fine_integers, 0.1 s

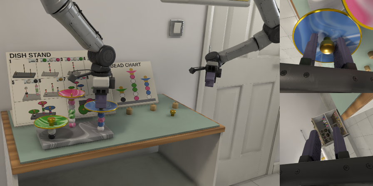R 127 -188 970, -64 63 -44, 31 -31 -90, 26. L 28 397 960, 0 0 -100, 93 -36 0, 33. Base. Camera -898 745 1304, 84 -46 -29, -46 -88 5
12726,-18817,97022,-19006,-7945,4994,2560,2833,39686,96027,-25896,-17776,49,3257,0,0,0

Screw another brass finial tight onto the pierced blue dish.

12724,-18829,97031,-19009,-7946,4991,2560,2969,39650,96027,-25582,-18226,49,0,-1,-15,-2
